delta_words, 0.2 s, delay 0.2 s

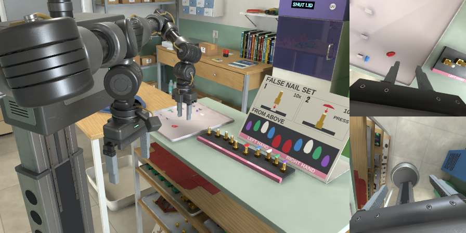R -106 392 612, 0 100 0, -49 0 -87, 110. L 40 560 1282, 0 100 0, 73 0 -69, 43. Base. Camera 1489, 0 40 92, 100 1 0

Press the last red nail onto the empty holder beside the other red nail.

R right 0 tipaway 0 L left 40 down 27 away 41 ccw 25 B500500500
